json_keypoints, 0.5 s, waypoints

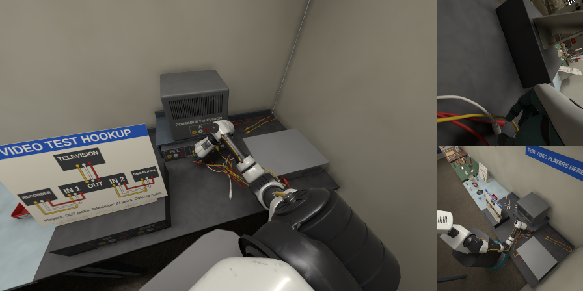R 506 -293 51, 37 2 -93, -5 100 0, 10, tips 15 29 124, 15 65 125, 7 44 74, -10 41 66, -21 39 59. Base. Head -38 45. Camera 67 -55 668, 53 -43 -73, -62 -79 1
{"arm": {"points": [461.0, -295.0, 162.0, 506.6, -308.0, 50.7, 505.1, -277.6, 50.7], "thumb": [15.5, 28.9, 124.0], "index": [15.2, 64.7, 125.2], "middle": [6.6, 43.9, 73.8], "ring": [-10.2, 40.6, 65.9], "little": [-21.1, 38.7, 59.2]}, "base": [0.0, 0.0, 0.000], "head": [-0.667, 0.790]}

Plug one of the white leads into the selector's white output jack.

{"arm": {"points": [467.9, -296.2, 160.6, 510.5, -306.4, 48.1, 508.7, -280.2, 48.0], "thumb": [15.5, 31.4, 123.5], "index": [15.7, 61.7, 124.7], "middle": [6.6, 43.9, 73.9], "ring": [-10.3, 40.6, 65.3], "little": [-20.8, 38.6, 59.2]}, "base": [-0.1, 0.1, 0.000]}
